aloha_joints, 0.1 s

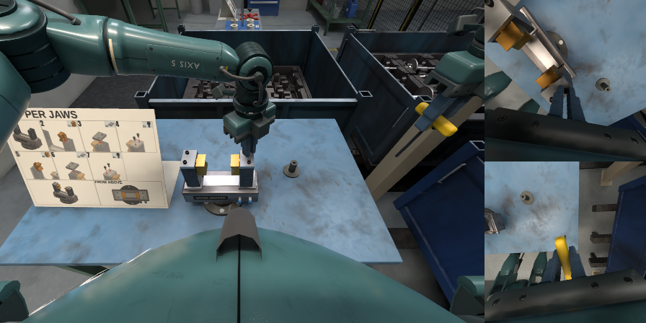R joints 101 73 -81 110 -80 108 -151, 392 -358 331, 0 0 -100, 17 -99 0, 16. L joints 102 9 -106 89 -78 76 -64, 441 -22 206, 0 0 -100, 63 -77 0, 8. Torso joints 407. Base. Head -1 51. Camera 106 -1 570, 63 -1 -77, -1 -100 0
[1.780, 0.159, -1.853, 1.548, -1.353, 1.327, -1.122, 0.08, 1.759, 1.273, -1.407, 1.915, -1.399, 1.877, -2.642, 0.15, 0.407, 0.000, 0.000, 0.000, -0.011, 0.884]

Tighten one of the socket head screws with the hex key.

[1.747, 0.165, -1.814, 1.541, -1.385, 1.365, -1.650, 0.00, 1.760, 1.272, -1.406, 1.914, -1.399, 1.878, -2.642, 0.00, 0.407, 0.000, 0.000, 0.000, -0.011, 0.883]
